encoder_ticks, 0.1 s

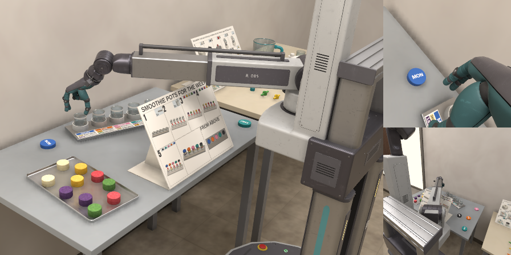R joints -35 89 244 -13 -54 22, 747 461 153, 0 0 -100, 96 29 0, 62, tips 15 9 122, 24 86 123, 6 86 123, -8 31 78, -18 32 71. Torso joints 711. Base. Camera -559 1575 914, 51 -74 -44, -80 -59 6
1653,3065,244,1901,1430,2298,62,15,9,122,24,86,123,6,86,123,-8,31,78,-18,32,71,711,0,0,2048

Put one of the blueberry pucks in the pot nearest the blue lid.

1618,3071,246,1814,1384,2455,62,15,9,122,24,86,123,6,86,123,-8,31,77,-18,33,71,711,0,0,2048
